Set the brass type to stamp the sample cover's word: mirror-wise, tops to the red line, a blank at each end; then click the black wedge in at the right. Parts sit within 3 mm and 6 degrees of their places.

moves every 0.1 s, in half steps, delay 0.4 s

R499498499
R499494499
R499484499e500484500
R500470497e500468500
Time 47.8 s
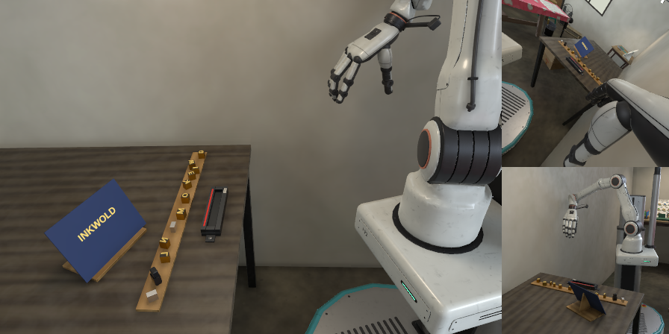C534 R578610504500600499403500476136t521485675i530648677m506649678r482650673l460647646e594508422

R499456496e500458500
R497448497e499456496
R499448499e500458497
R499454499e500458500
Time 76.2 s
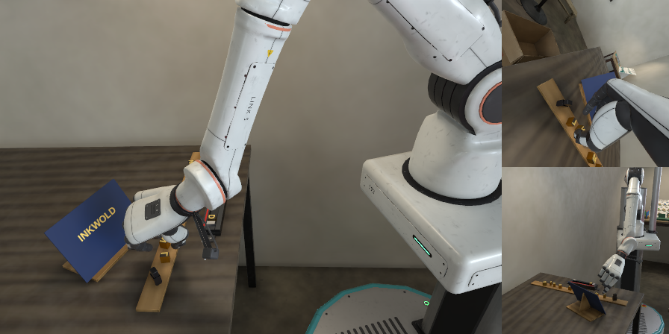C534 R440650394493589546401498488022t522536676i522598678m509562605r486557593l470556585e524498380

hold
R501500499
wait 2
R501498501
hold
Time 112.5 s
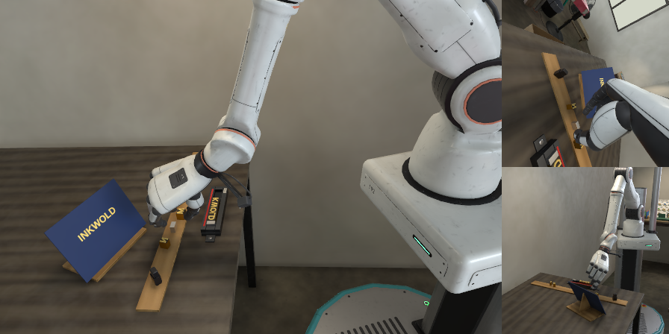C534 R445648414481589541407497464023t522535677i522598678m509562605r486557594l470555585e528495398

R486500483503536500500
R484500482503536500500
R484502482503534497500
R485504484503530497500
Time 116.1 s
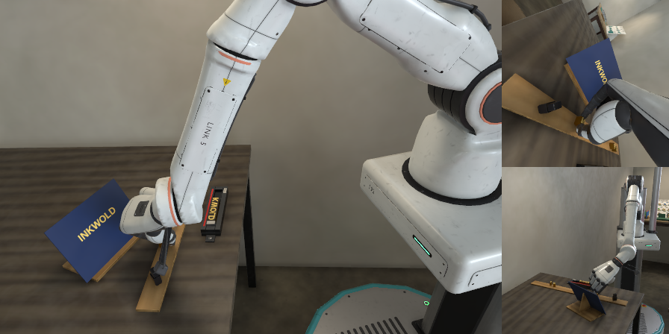C534 R437656406511588546405496530004t521548677i522586678m509562604r486557592l470555583e515509379

R550460568500490500500m500500496r500501496l500501497
R562482584500486500500m500500496r500501496l500501497
R568496587500484500500m500500496r500501496l500501497
R568498587500482500500m500500496r500501496l500501497
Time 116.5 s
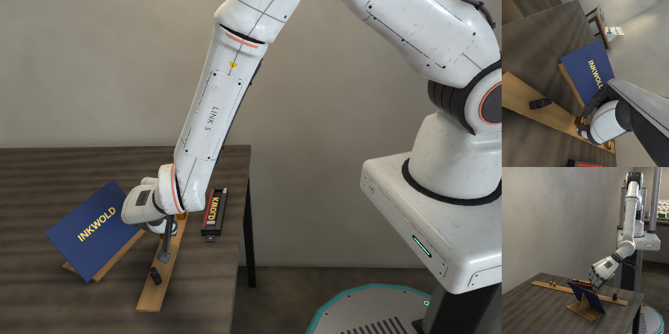C534 R440649409510588546404496529003t521549677i523586678m509562598r486557587l470557578e518504380

R568500587501484499500m500500496r499501497
R566504583500486497500
R554510570499488499500t502516495m500501498r499502499l500501499
R543516555500492500500
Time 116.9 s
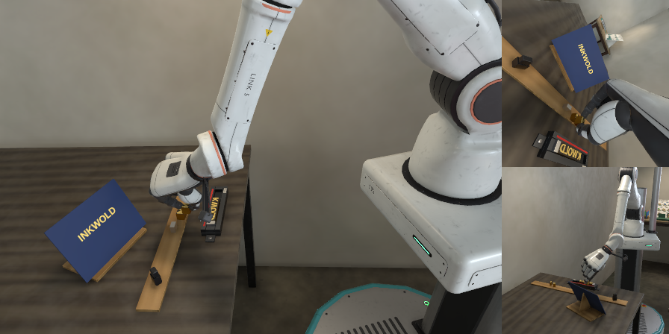C534 R452645427505588547402496518004t521549677i523586678m509563593r486558582l470558574e527495391

R526518533
R512518513
R503510503
hold
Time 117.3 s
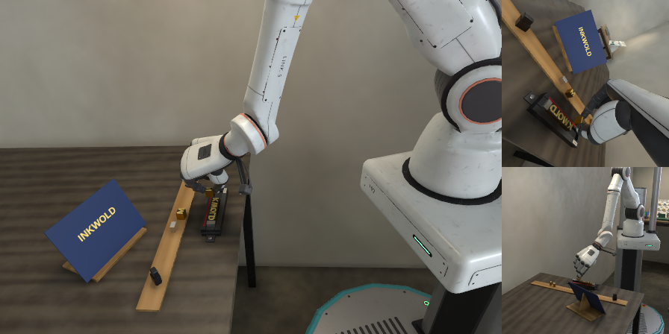C534 R464647444501588547400497507004t522549677i523586678m509563590r486559580l469559572e532492404

hold
hold
hold
hold
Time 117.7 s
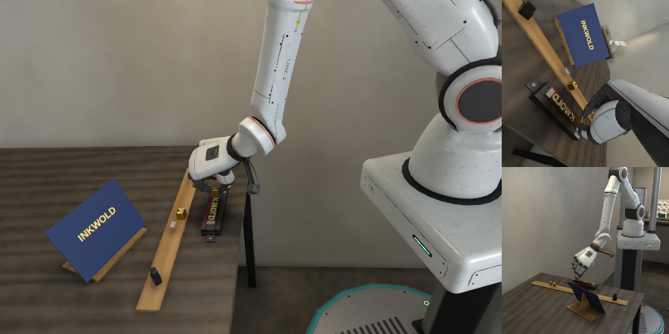C534 R467650447500588547400497507004t522549677i523586678m509564589r485560580l469560572e531494409

hold
R503500500
R504504499
R504508496500502500500
R503510497
R501510499
R500508497
R500504494
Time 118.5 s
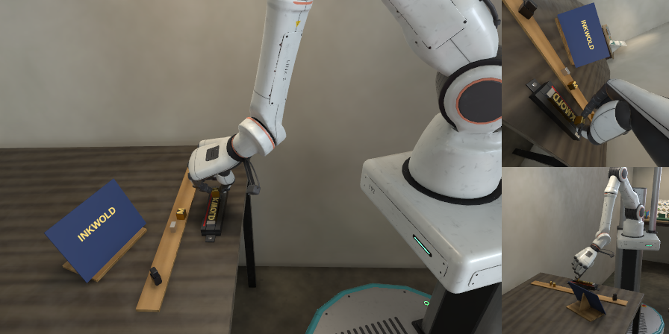C534 R467651447500588547400497507004t522549677i523586678m509564589r485560580l469560572e531495409

R502502493
hold
hold
R501498499t502515496i501486496r500501499
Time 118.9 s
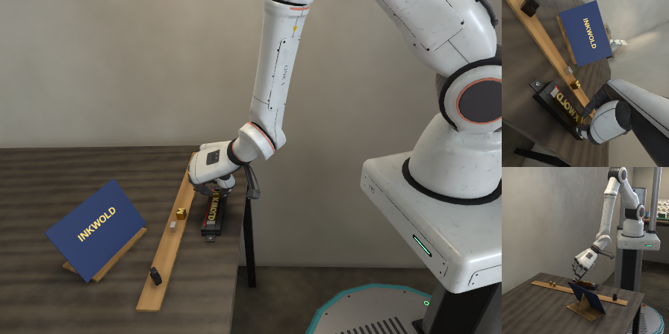C534 R467653447501588547400497508004t522549677i523586678m509564589r485560580l469560572e529496409

Rt501507498i500494498r500501500
Rt500499500i501500500r500499500
R501498499i501501500r500499500
Rt500498500i500501500
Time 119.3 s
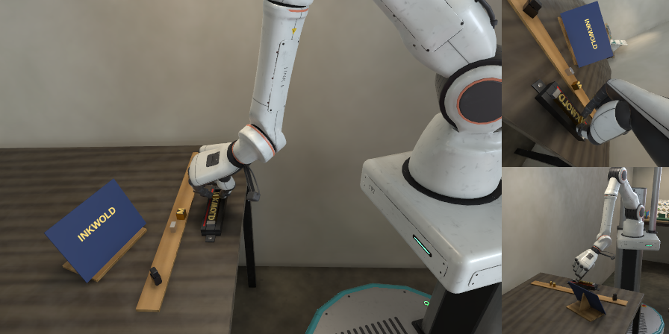C534 R467654446501588547400497508004t522549677i523586678m509564589r485560580l469560572e528497408

R501496499t500498500i499502500
R500486503t500496500i499504500
R497476511t500490500i499509500m500499507r500497504l501498505
R483474538500496500500t500490500m500499506r500498509l500498504
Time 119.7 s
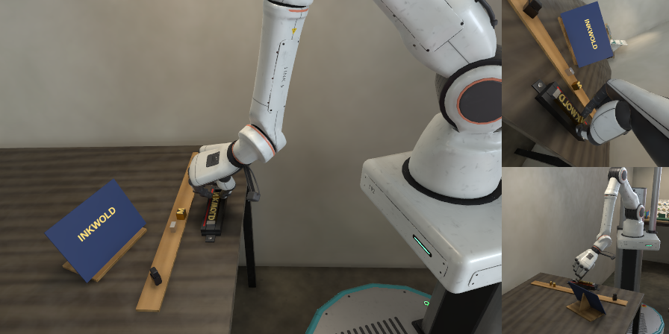C534 R467654446501588547400497508007t522548677i523587678m509564589r486560580l469560572e528497408

R466476567501492499500m500499511r500499507l501497508
R457486586501490499500m500500506r500500504l500499505
R456494593501486501500m500501505r500500503l500500504
R454498595501484501500m500500503r500500503l501500502
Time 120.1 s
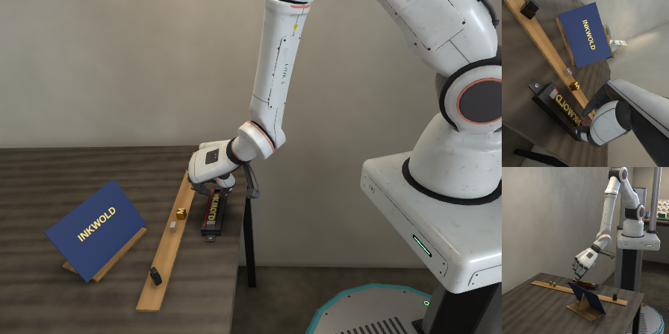C534 R467651446501588547400497508013t521543677i522592678m509563591r486559580l469559573e530495408

R457498592501484501500m500500503r500500503l501500502
R463500578501488501500m499500503r500500503l501500502
R471504563500492503500m499500503r500500503l500500502
R482508539500494503500
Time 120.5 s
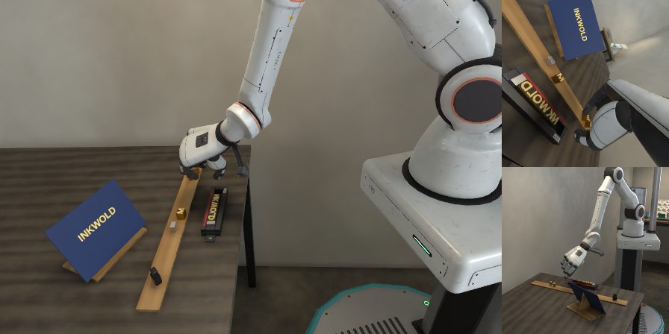C534 R457648463498587549400498499023t521536677i522597678m509562600r486557588l469557581e532497417

R492510521l501499501
Rm500500501r500500501l501499501
R500500500
R501498499501500501500
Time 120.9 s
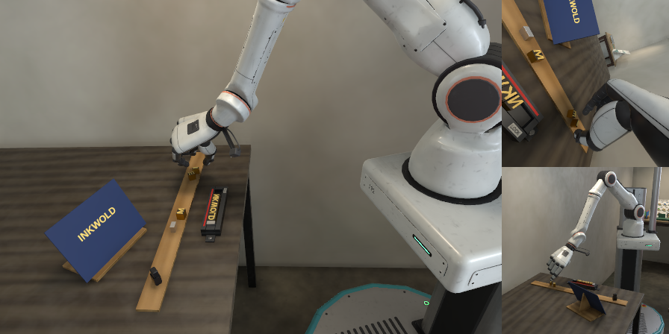C534 R448649481494587549400498490023t521536677i522597678m509562604r486557592l469557583e531504427

R501498499
hold
hold
hold
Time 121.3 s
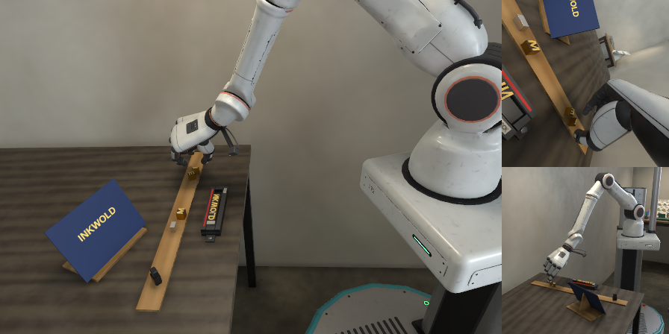C534 R447651484493587548401498489023t521536677i522598678m509562605r486557594l470555584e530506429

hold
hold
R502496496
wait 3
R503512497t500506500i499494500
R503524497
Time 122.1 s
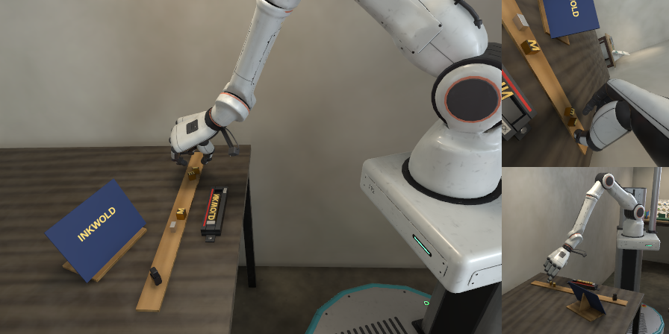C534 R447651484492587549401497489023t521536677i522598678m509562605r486557594l470555585e530506429

R503526497t500506500i500493500
R501518499501502501500t500505500i501493500
R501508499t500505500i501493500
Rt500505500i501493500
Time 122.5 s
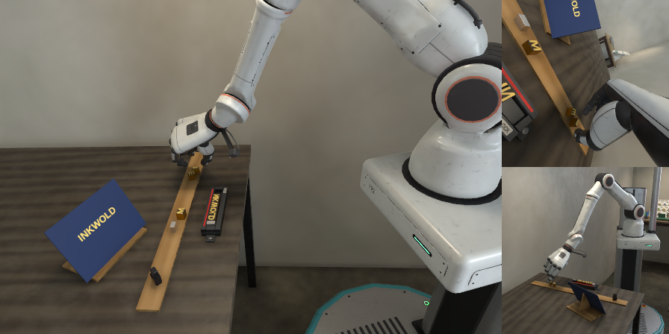C534 R447654483492587549401497489017t521540677i521594679m509562605r486557594l470555585e529508430

Rt500505500i501493500
Rt500501499i500497499
Rt500506498i500492497m500500498r500500499l500500499
Rt501512496i502488495m500499495r500500496l500500496
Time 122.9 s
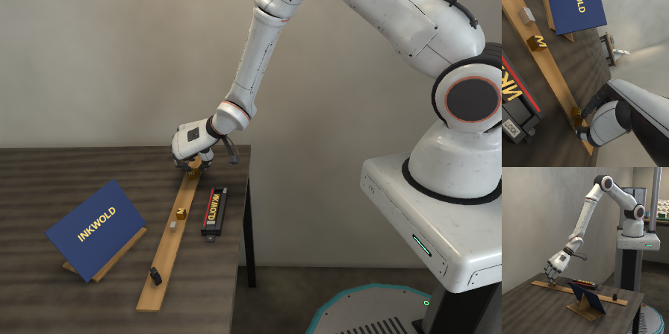C534 R447656483492587549401497490008t522545677i522587679m509562605r486557594l470555585e528510430

Rt501517495i502485495l501500496
R501496499m500500495r500500496l501501496
R501484499m500500495r500500496l501501496
R504470496r500500496
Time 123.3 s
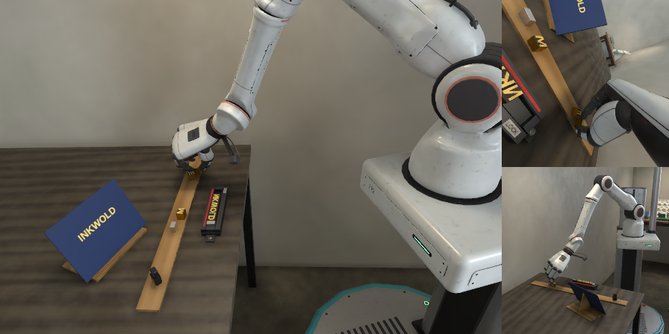C534 R447656483492587549401497490006t521545677i522583678m509562605r486557593l470555584e528510430

R515452475500502500500m500500496r500501496l500501497
R529444452500506500500m500500496r500501496l500501497
R541458426500510500500
R550482410499514499500m500500496r499501496l500501497
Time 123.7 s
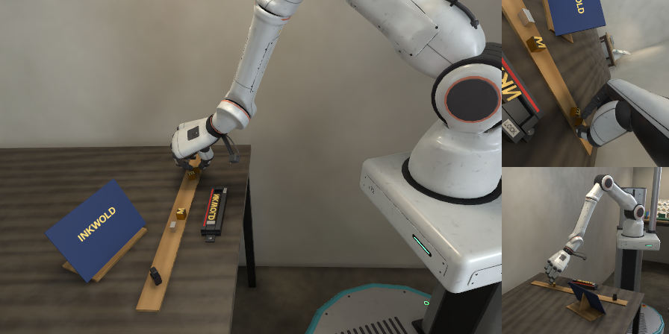C534 R447654483492587549401497490005t521547676i522583678m509562598r486557588l470556579e528509430

R554498403500516497500m500500496l500501497
R554502409501516499500
R550510421501512499500t502515496m500501497r500502498l500501499
R538516441500508497500
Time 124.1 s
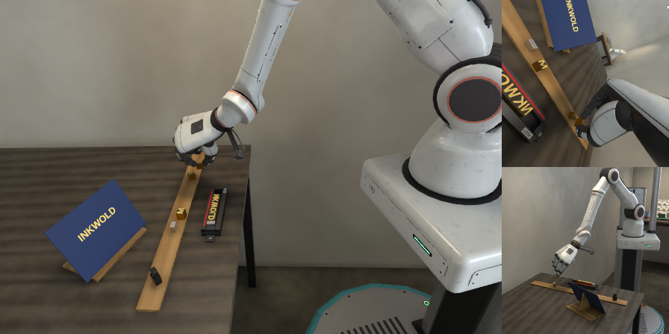C534 R454646471494587549400496495005t521547676i522583678m509562594r486558583l470558575e533499423

R523520463
R511520482500502497500m500501499r499502499
R506512495
hold
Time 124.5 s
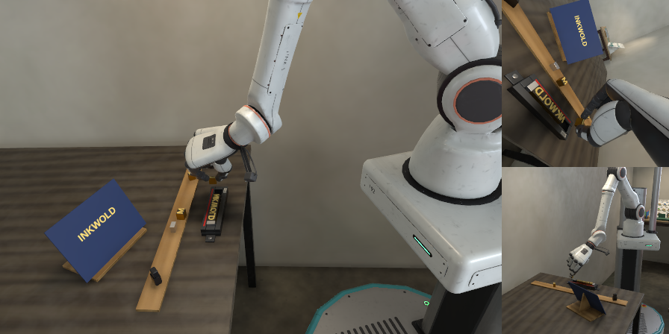C534 R465646453499587550400496505005t521547676i522583678m509563590r486559580l469559573e534493412

R501498499
hold
hold
hold
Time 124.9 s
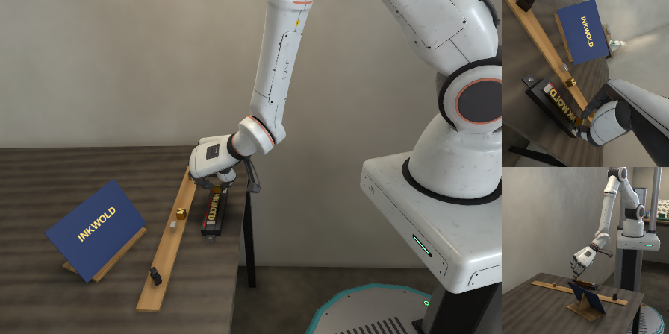C534 R467650450501587550400497506006t521547676i522583678m509564589r485561579l469559572e531494409

hold
R501502499
R500506497
R499508499501502501500
R499508499
R501510499
R501510499
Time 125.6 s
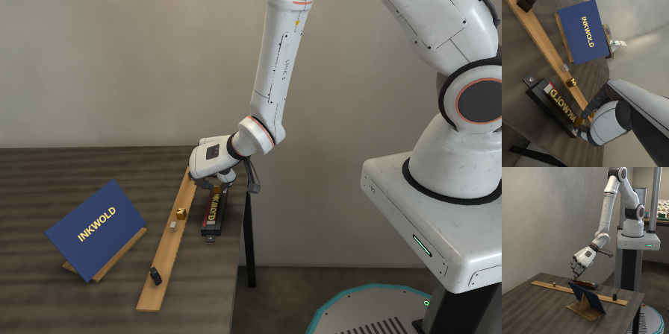C534 R467650450501587550400497506006t521547676i522583678m509564589r485561579l469559572e531495409

R501508499499500501500
R500504494
hold
hold
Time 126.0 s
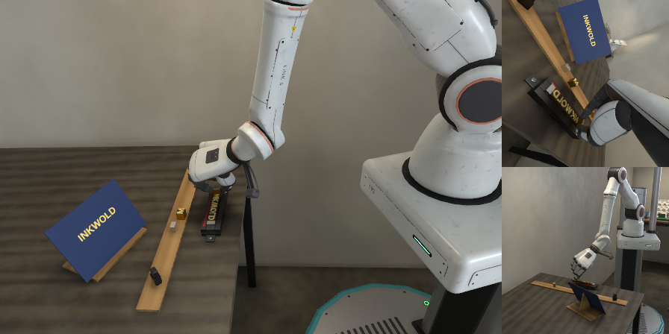C534 R467653449501586550400497507006t521547676i522583678m509564589r485561579l469559572e529497409

hold
R501498499t501508498i501493498
Rt500499500i500499500
Ri500501500
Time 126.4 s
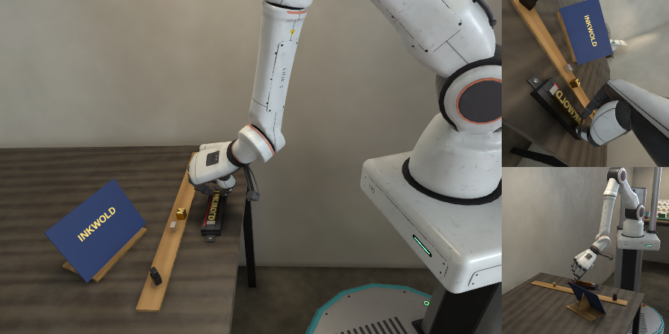C534 R467654449501587550400496507006t521547676i522583678m509564589r485561579l469559572e528498410

R501498499t500498500i500502500
Rt500499500i500502500
R501496499t500498500i499503500
R500486497t500497500i499505500m500500503r500499502l500499502
R496478493500498500500t500498500m500498507r500498506l501497504
